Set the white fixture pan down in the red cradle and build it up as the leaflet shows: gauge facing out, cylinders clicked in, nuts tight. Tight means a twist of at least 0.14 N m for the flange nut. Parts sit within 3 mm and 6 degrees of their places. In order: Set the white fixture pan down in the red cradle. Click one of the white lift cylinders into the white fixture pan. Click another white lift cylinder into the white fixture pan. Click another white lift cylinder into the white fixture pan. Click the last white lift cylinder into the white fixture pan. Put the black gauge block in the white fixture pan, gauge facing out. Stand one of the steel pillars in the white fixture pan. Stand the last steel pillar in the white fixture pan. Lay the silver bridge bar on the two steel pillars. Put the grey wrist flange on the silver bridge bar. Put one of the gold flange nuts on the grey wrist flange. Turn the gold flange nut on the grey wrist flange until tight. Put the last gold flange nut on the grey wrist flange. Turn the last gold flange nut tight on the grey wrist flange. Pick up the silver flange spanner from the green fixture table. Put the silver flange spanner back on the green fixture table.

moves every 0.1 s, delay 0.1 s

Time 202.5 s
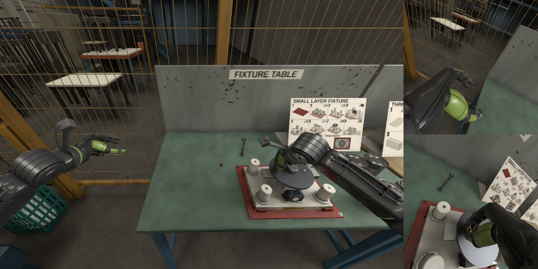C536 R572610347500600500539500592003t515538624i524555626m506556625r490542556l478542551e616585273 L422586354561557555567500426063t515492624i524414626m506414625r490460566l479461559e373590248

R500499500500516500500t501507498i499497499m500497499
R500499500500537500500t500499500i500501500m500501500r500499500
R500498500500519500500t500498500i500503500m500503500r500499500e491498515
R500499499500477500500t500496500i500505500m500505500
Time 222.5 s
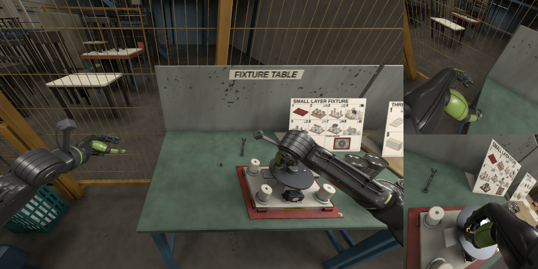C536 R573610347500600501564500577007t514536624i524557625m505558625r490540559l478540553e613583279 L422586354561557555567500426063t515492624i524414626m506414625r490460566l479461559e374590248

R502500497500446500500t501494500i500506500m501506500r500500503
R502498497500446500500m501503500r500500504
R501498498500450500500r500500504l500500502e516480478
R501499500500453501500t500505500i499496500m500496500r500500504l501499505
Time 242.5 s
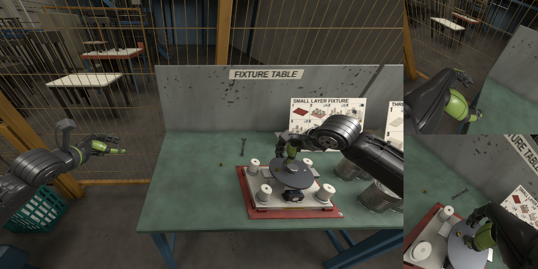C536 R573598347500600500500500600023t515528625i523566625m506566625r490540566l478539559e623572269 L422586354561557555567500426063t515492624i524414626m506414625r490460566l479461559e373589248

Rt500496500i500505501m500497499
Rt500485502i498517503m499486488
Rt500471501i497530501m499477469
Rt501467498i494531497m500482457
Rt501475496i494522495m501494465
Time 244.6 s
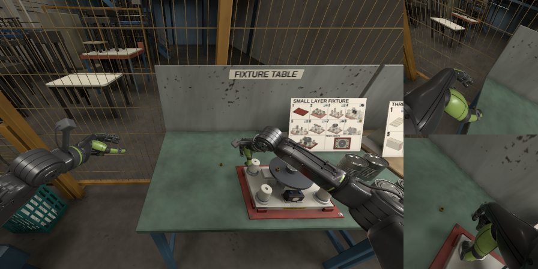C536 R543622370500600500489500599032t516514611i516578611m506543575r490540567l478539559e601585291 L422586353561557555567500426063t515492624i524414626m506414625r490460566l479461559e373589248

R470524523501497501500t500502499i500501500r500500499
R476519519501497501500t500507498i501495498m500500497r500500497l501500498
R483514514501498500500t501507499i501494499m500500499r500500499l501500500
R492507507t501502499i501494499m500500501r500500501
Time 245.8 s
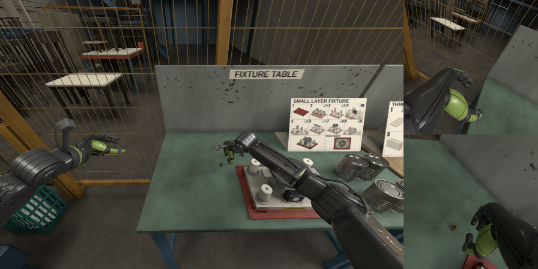C537 R530633381500600501481500598011t517528606i518564607m506543573r490540565l479539559e585590299 L422586353561557555567500426063t515492624i524414626m506414625r490460566l479461559e373589248

R494507498500485500500r500500501
R493508498500483501500
R492507498500482501500t500499500i500501500e498497503
R492507497500483500500
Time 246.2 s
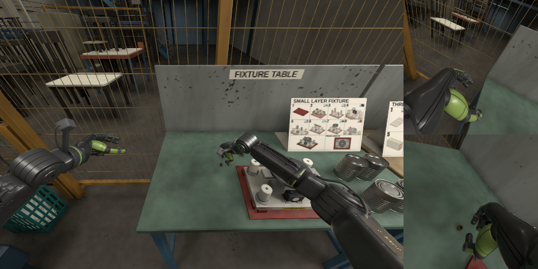C537 R526637380500600500459500591012t517528607i517566608m506543574r490540566l479539560e585591299 L422586353561557555567500426063t515492624i524414626m506414625r490460566l479461559e373589248

R493506498500484500500
R495509498500487500500
R498513499500493500500
R500515498
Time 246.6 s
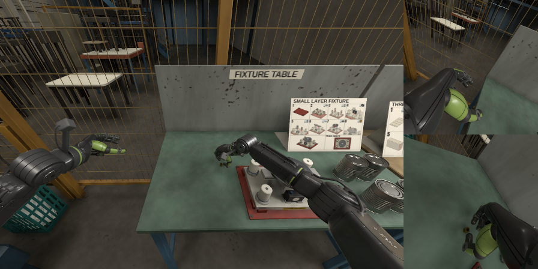C537 R524641380500600500440500580012t517528606i517566608m506543574r490540566l479539560e583590300 L422586353561557555567500426063t515492624i524414626m506414625r490460566l479461559e373589248

R501512498
R501507499
hold
hold
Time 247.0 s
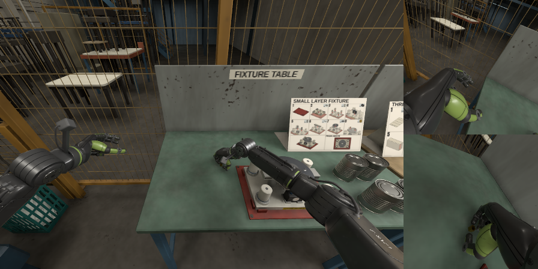C537 R523646380500600500439500580012t517528606i517566608m506543574r490540566l479539560e582592299 L422586353561557555567500426063t515492624i524414626m506414625r490460566l479461559e373589248

R501499499
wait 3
Rt500505500i500495500
hold
Ri500495500
Ri500495500
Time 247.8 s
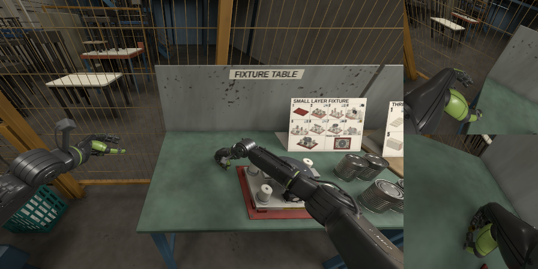C537 R523646380500600500440500580006t517532606i518562608m506543574r490540566l479539560e582592299 L422586353561557555567500426063t515492624i524414626m506414625r490460566l479461559e373589248

Rt500501500i500495500
Rt500502500i500495500
Rt500499499i500499499
Rt501501498i501498498m500500499r500500499l500500499
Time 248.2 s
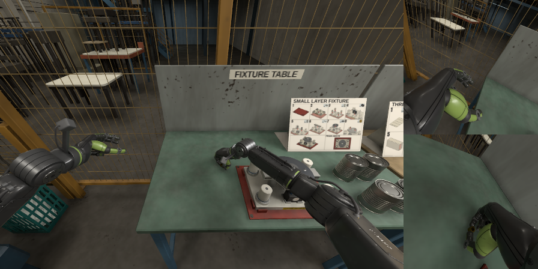C537 R523646380500600500440500580003t517533607i518558609m506543574r490540566l479539560e582592299 L422586353561557555567500426063t515492624i524414626m506414625r490460566l479461559e373589248

Rt501504498i501496497m500500497r500500497l500500497
Rt501505498i501495497l501500497
Rm500500497r500500497
Rt500505498i501494497m500500497r500500497l501501498
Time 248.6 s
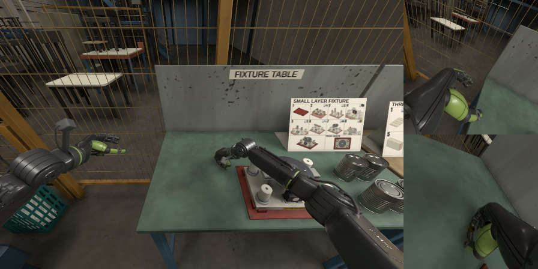C537 R523646380500600500440500580002t518534606i519558607m506543571r490540563l479539557e582592299 L422586353561557555567500426063t515492624i524414626m506414625r490460566l479461559e373589248

R501496499m500500497l501500498
R501491499m500500497r500500497l500500498
R501485499m500500497r500500497l500500498
R501480499
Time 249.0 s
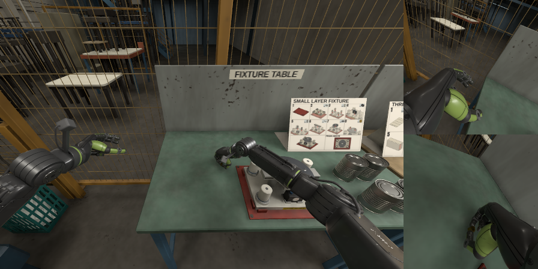C537 R523644380500600500440500580002t518534606i519558607m506543567r490540560l479540554e582592299 L422586353561557555567500426063t515492624i524414626m506414625r490460566l479461559e373589248

R501477499m500500497r500501497l500501498
R500474499500499501500
R501477499
R501488499500500500500m500501499r499501499l500501499
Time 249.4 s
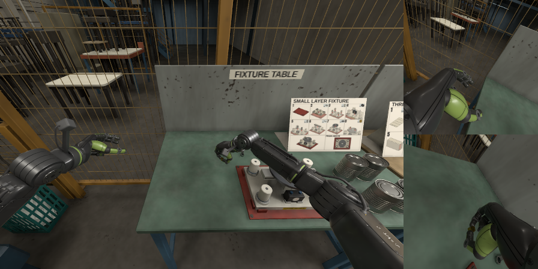C537 R523634380499600500439499579002t518534606i519558607m506543564r490541557l479541552e584588300 L422586353561557555567500426063t515492624i524414626m506414625r490460566l479461559e373589248

hold
hold
R504485498m500501499r500502499
R507469496500499500500
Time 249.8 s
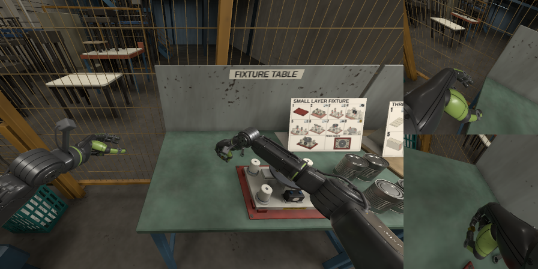C537 R523632380500600500439500579002t518534606i519558607m506544563r490542557l478541551e584587300 L422586353561557555567500426063t515492624i524414626m506414625r490460566l479461559e373589248

R511456495e512479503
R514449493500499500500
R519449491
R526453488499498500500
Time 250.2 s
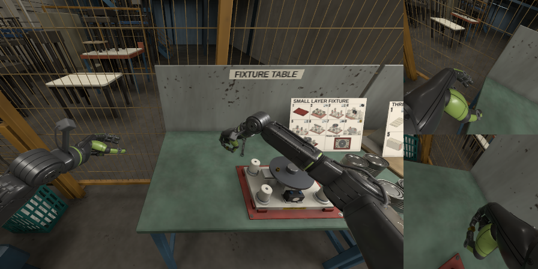C537 R528612378500600501438500579002t518534606i519558607m506545562r490543556l478542551e590580301 L422586353561557555567500426063t515492624i524414626m506414625r490460566l479461559e373589248

R535461484
R542470482500498500500
R548482480
R551491478
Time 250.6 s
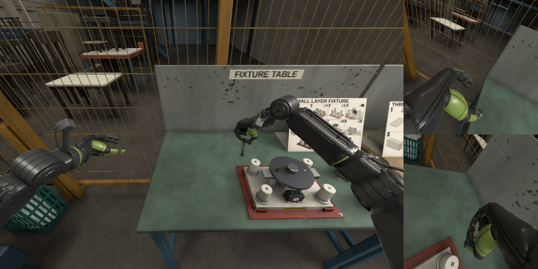C537 R544597371500600501436500577002t518534606i519558607m506545562r490543556l478542551e600573296 L422586353561557555567500426063t515492624i524414626m506414625r490460566l479461559e373589248

R552496477499499500500
R552498477499498500500e530494468
R551499478
R551500477500499500500
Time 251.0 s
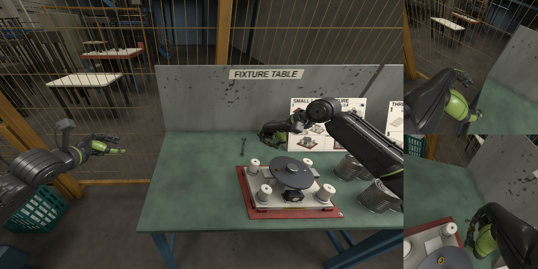C536 R567596362500600500435500576002t518534606i519558607m506545562r490543556l478542551e614571283 L422586353561557555567500426063t515492624i524414626m506414625r490460566l479461559e373589248

R550502478500498500500
R550507478
R547517480499499500500
R541525482499498500500
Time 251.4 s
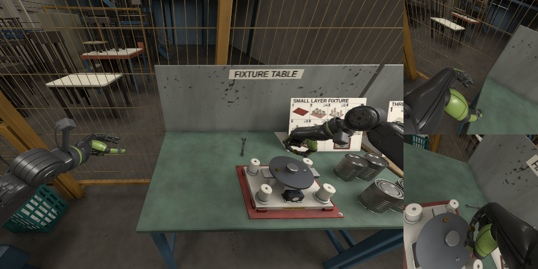C536 R589598352500600500433500575002t518534606i519558607m506545562r490543556l478542551e624569268 L422586354561557555567500426063t515492624i524414626m506414625r490460566l479461559e373589248

R529526487
R518522491
R509513495
hold
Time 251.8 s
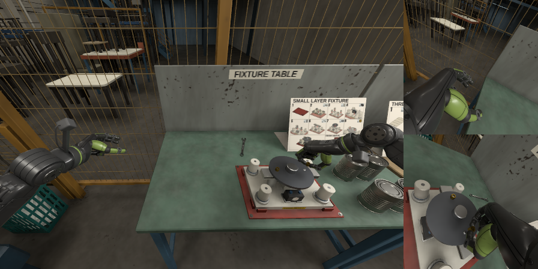C536 R600609348500600500432500573002t518534606i519558607m506545562r490543556l478542551e627569259 L422586354561557555567500426063t515492624i524414626m506414625r490460566l479461559e373589248

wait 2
R499499499
hold
R499499499
R498499499
hold
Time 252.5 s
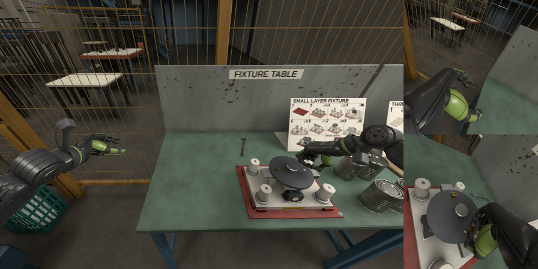C536 R600609348500600500432500574002t518534606i519558608m506545562r490543556l478542551e628569258 L422586354561557555567500426063t515492624i524414626m506414625r490460566l479461559e373589248

hold
R500499499
hold
R500503499501500500500
R500506500
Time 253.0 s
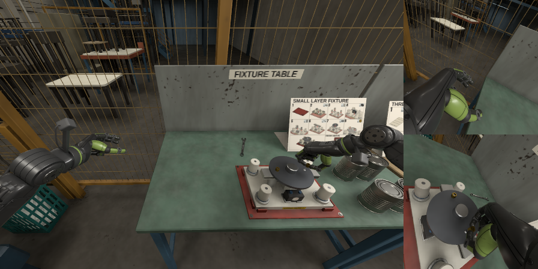C536 R600610348500600500432500574003t518534606i519558608m506545562r490543556l478542551e628569258 L422586354561557555567500426063t515492624i524414626m506414625r490460566l479461559e373589248

R500507500
R500506500
R500505499
R499503499
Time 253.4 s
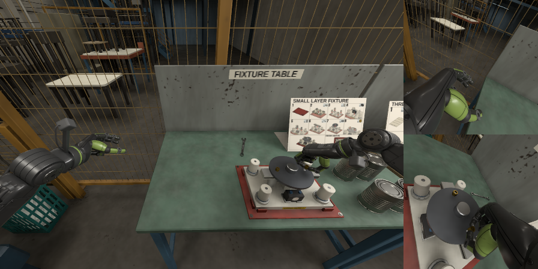C536 R600613348500600500432500574003t518534606i518558608m506545562r490543556l478542551e628570258 L422586354561557555567500426063t515492624i524414626m506414625r490460566l479461559e373589248

R499501499
hold
hold
hold
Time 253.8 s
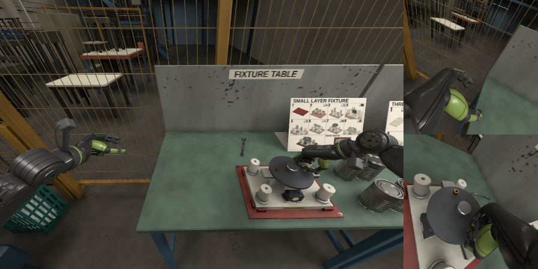C536 R600614348500600500432500574003t518534606i518558608m506545562r490543556l478542551e628570258 L422586354561557555567500426063t515492624i524414626m506414625r490460566l479461559e373589248

hold
hold
R501498498
hold
hold
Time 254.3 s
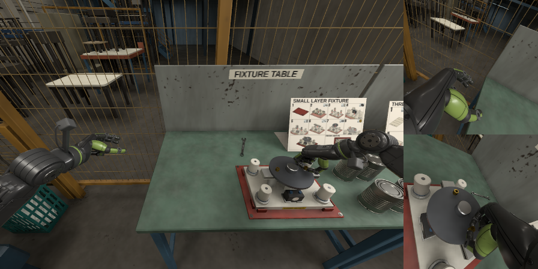C536 R600614348500600500432500573003t518534606i518558608m506545562r490543556l478542551e628570258 L422586354561557555567500426063t515492624i524414626m506414625r490460566l479461559e373589248

hold
R500500499
R500501499500502500500
R500501498500517500500
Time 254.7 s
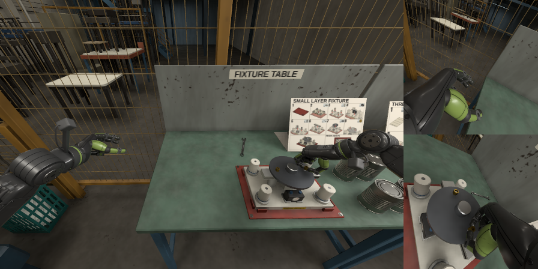C536 R600614348500600500432500574003t518534606i518558608m506545562r490543556l478542551e628570258 L422586354561557555567500426063t515492624i524414626m506414625r490460566l479461559e373589248

R501499498500532500500
R501499498500539500500
R501499499501541500500
R500499499501541500500
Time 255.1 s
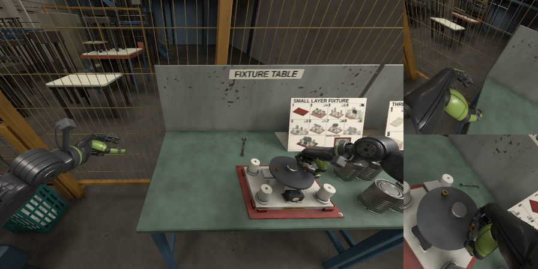C536 R600614348500600500466500594003t518534606i518558608m506545562r490543556l478542551e630567253 L422586354561557555567500426063t515492624i524414626m506414625r490460566l479461559e373589248

R500499499500545501500
R500499499500548501500
R500499499501549500500
R500498499501543500500
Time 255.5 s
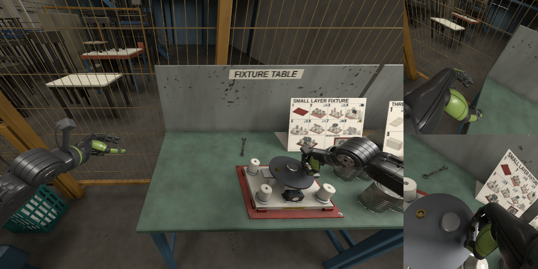C536 R600614348499600500531500595003t518534606i519558608m506545562r490543556l478542551e628570256 L422586354561557555567500426063t515492624i524414626m506414625r490460566l479461559e373589248

R500496499500524500500
R500495499
hold
R500496499
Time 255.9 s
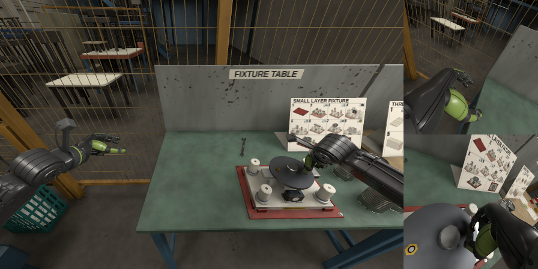C537 R601614348500600500566500575003t518534606i519558608m506545562r490543556l478542551e625575263 L422586354561557555567500426063t515492624i524414626m506414625r490460566l479461559e373589248

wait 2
R500498499t500503498i501496498
R501498499t500501500i500499500
Rt500498500i500502500
R501497499t500496500i499504500
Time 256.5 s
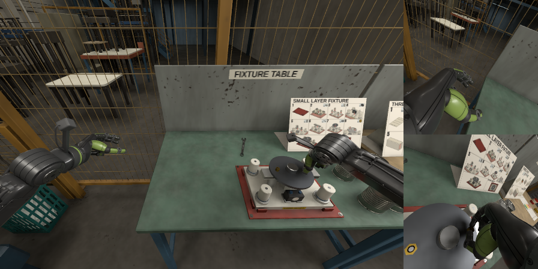C536 R601614348500600501566500575003t518533607i519558608m506545562r490543556l478542551e625574263 L422586354561557555567500426063t515492624i524414626m506414625r490460566l479461559e373589248

R500494499t500494500i499508499m500500501r500499501l500500501
R500490498t499492500i499508500m500499505r500498504
R498486498t499497500m500498507r500499503l501498505
R497484498m500498508r500499506l500499504
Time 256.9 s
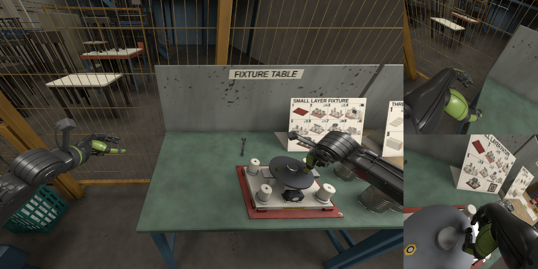C536 R601611348500600501566500575014t518527607i518565607m506545564r490542557l478542552e625574263 L422586354561557555567500426063t515492624i524414626m506414625r490460566l479461559e373589248

R497486499m500500506l500499502
R498489499m500501504r500500504l500500502
R499493499r500500502
Rm500500501r500500502
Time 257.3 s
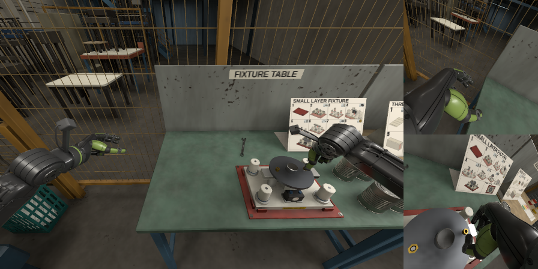C536 R600606348500600500566500575015t517526607i517567608m506544573r490541563l478540556e625573265 L422586354561557555567500426063t515492624i524414626m506414625r490460566l479461559e373589248

Rm500500501l500500502
hold
Rr500499501
Rt501498504i499504506m500500504
Rt501488513i500516515m499505523l501499501
Rt502475517i501529516m498528544
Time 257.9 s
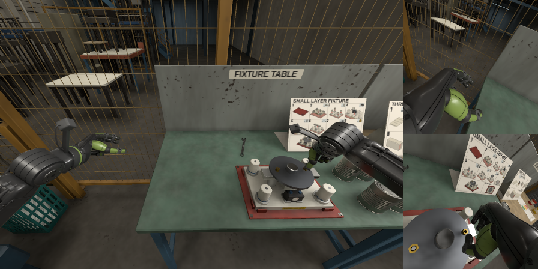C536 R600605348500600500566500575016t517526608i517569610m506544575r490540566l478540559e625573265 L422586354561557555567500426063t515492624i524414626m506414625r490460566l479461559e373589248

Rt499469511i504531508m498551543
Rt499474503i505517502m500554526
Rt497486499i505506500m503533506
Rt498494499i504503500m502516500
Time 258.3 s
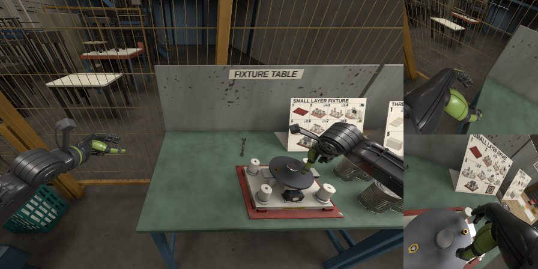C536 R600605348500600500566500575088t517494624i520603625m504590625r490540566l479539560e625573265 L422586354561557555567500426063t515492624i524414626m506414625r490460566l479461559e373589248

hold
hold
hold
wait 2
R500499498500480500500t500517502i500488501m500488500
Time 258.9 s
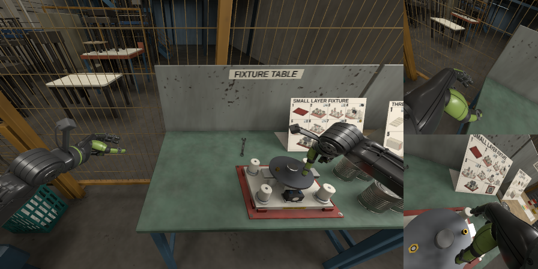C536 R600605348500600500566500575096t515488623i524604625m506606625r490540566l479539560e625573265 L422586354561557555567500426063t515492624i524414626m506414625r490460566l479461559e373589248

R500499498500459500500
R501498497500452500500t500514501i500489500m500489500
R502498497500452500500t500509499i500492499m500488500
R502499499501454500500t500510500i500491500m500488500
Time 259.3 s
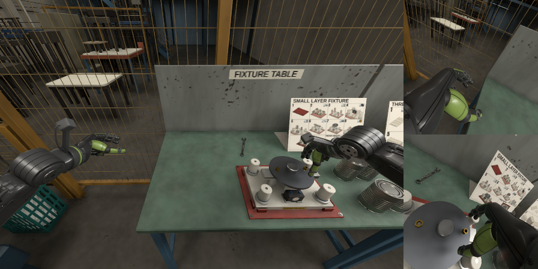C536 R600605347500600499523501597074t515504625i524592626m506594625r490540566l479539560e629568256 L422586354561557555567500426063t515492624i524414626m506414625r490460566l479461559e373589248

R501499500501456500500t500512500i500489500m500488500
R501498499500456500500t500512500i500489500m500488500
R501498499500456501500t500509500i500489500m500488500
R501499499500454501500t500509500i500488500m500488500
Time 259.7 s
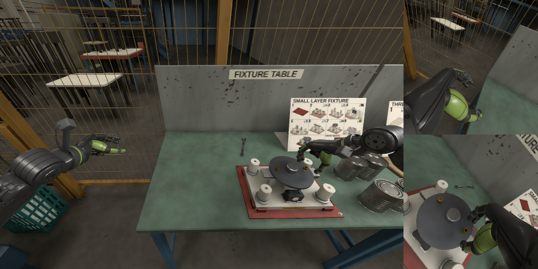C536 R600605347501600500457501590047t515517625i524579626m506579626r490540566l479539560e629567254 L422586354561557555567500426063t515492624i524414626m506414625r490460566l479461559e373589248

R501499500501453500500t500503500i500495500m500499500
R500499500501452500500t500505499i500496499m500497499r500500499l500500499
R500499499500451499500t500505500i500496500m500495500r500501500l501500500
R500502499500464499500t500504499i500496499m500496499l501500500
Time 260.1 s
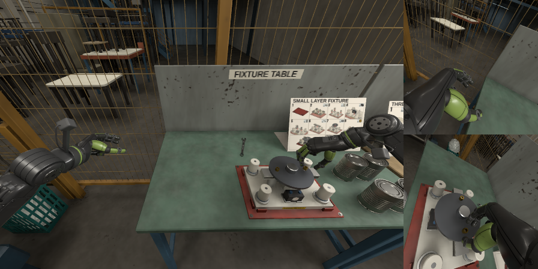C536 R601605347499600501409499540031t515525625i524569625m506571625r490540566l479539559e623573268 L422586354561557555567500426063t515492624i524414626m506414625r490460566l479461559e373589248

R499508499500484499500t501510498i499494499m500495499r500501498l500501498
R500511498t500503499i500498499m500498499r500499500l499500500
R501509498t500507498i499497499m500496499r500500498l500500499
R501505499t499499500i500501500m500500501r500500501l500500501
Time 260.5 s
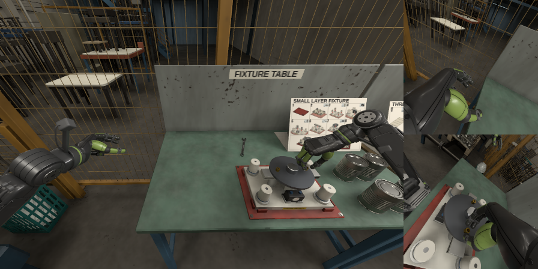C537 R601608347500600501400500509016t516533623i523563624m506564624r490541565l479540558e618574276 L422586353561557555567500426063t515492624i524414626m506414625r490460566l479461559e373589248

Rt500505499i500498500m500498499r500501498l501500499
Rt501509497i500496499m500495498r500500497l501500497
R499499499t500495502i500502501m500501501r500500501l500500501
Rm500503502
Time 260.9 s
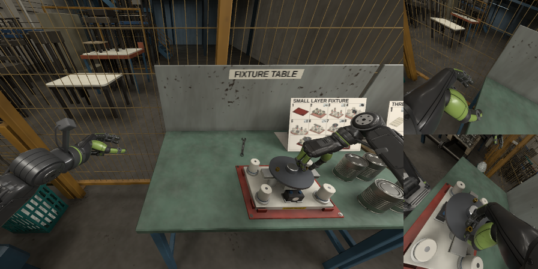C536 R601610347500600501400500509010t516538622i523561624m506563624r490541563l479539557e618574276 L422586354561557555567500426063t515492624i524414626m506414625r490460566l479461559e373589248

Ri501499501
hold
Ri500496500
Ri500496501
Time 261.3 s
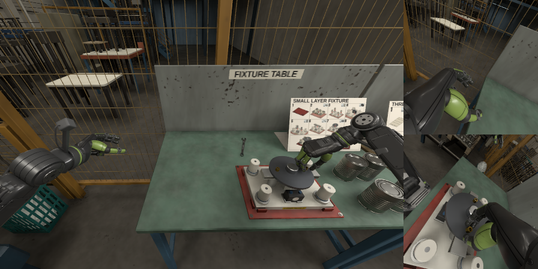C536 R601610347500600501400500509019t515530624i524561625m506565626r490541566l478539559e618574276 L422586354561557555567500426063t515492624i524414626m506414625r490460566l479461559e373589248

Ri500496501
Ri500494500
Ri500492499
Rt500505499i499496499m500497499
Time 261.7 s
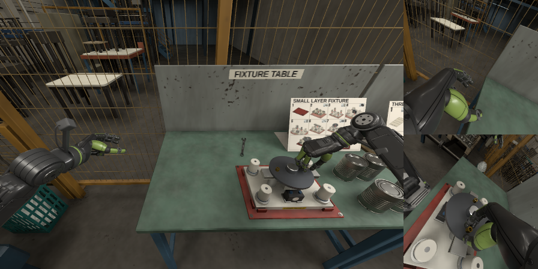C536 R601610347500600501400500509017t515529625i524557626m506565626r490541566l478539559e618574276 L422586354561557555567500426063t515492624i524414626m506414625r490460566l479461559e373589248

Rt501512497i498494497m500494498r500500498l501500498
Rt501517495i497492496m500492497r500500497
Rt501514495m500494497l501500497
Ri498491497m500493498r500500497
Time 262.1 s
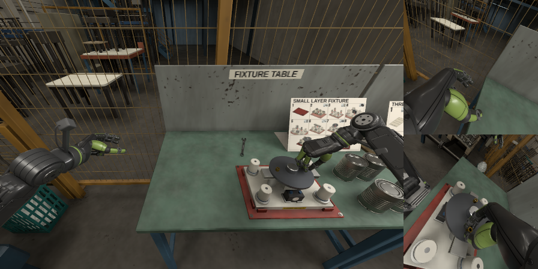C536 R601610347500600501400500509005t516538623i524554625m506561624r490541564l479539558e618575276 L422586354561557555567500426063t515492624i524414626m506414625r490460566l479461559e373589248

R501498499500514500500r500500497l500500498e509497487
R500498499500537500500t501510497l500500498
R500499499501550500500r500500497l500500498
R500498499501551500500t502512496i498491497m499492497l500501498
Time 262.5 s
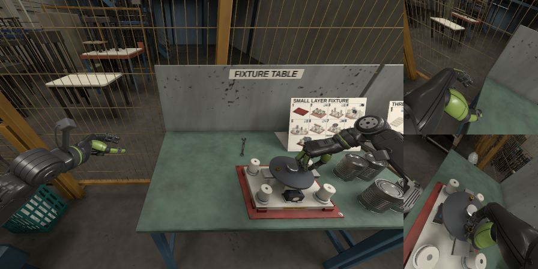C537 R601610347501600500406501534004t515538622i524553625m506561625r490540561l479539555e623574269 L422586354561557555567500426063t515492624i524414626m506414625r490460566l479461559e373589248

R500498499501549501500
R500498500501545501500r500501498l500501498
R500498500501542500500
R500498500501542500500
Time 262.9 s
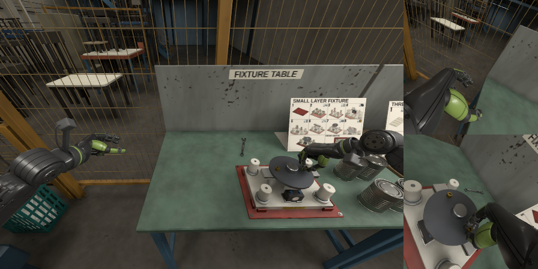C536 R600610347500600499453501588002t515539623i525552625m506560625r490541558l479540553e629568254 L422586354561557555567500426063t515492624i524414626m506414625r490460566l479461559e373589249

R500499500501542500500t503513496i497491497r499501499l500501499
R500499501501544500500e495515510
R500499501500549500500
R501499501500553500500t503510497i498494498m500495498
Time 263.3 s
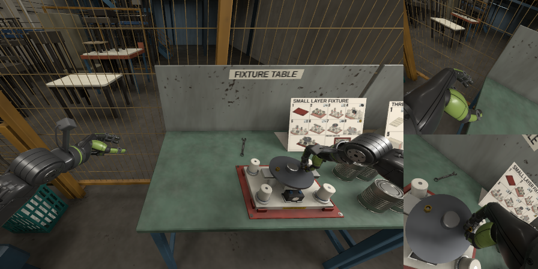C536 R600610347500600500515500599002t515538623i524551626m506559625r490542557l478542551e629570254 L422586354561557555567500426063t515492624i524414626m506414625r490460566l479461559e373589249

R501499501500555500500t501503499i500499499m500499499
R501499501500545500500t500499500i500502500m500502500
R501499499500504499500t500498499i500505500m500504500
R502499498499465499500t500496499i500507500m500506500r500500501l500499501
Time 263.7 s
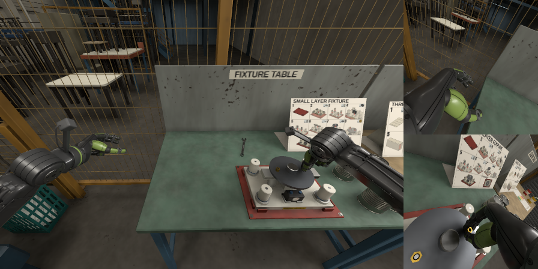C536 R600610348499600501579500562005t514536624i524551625m506560624r490542557l478542551e621580269 L422586354561557555567500426063t515492624i524414626m506414625r490460566l479461559e373590248

R503499495499448500500t500493500i500513500m500506500r500499504l500498504
R501499496500445500500t500492501m501501501l500499503
R500499498500450500500t500497501i500508500m501499501r501497504
R500499500500455501500i499502500r500499505l501498503
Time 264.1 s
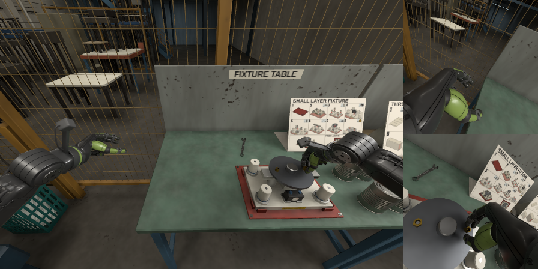C536 R600610347501600500525500597021t515529624i524563625m506566625r490541560l478540554e628572256 L422586354561557555567500426063t515492624i524414626m506414625r490460566l479461559e373589248

R500499500500457501500t500506500i499495500m500495500r500500505l501499505
R501499499501457501500i500495500m500495500
R501498499501457501500i500495500m500494500
R501498499500455500500t500503500i500495500m500494500
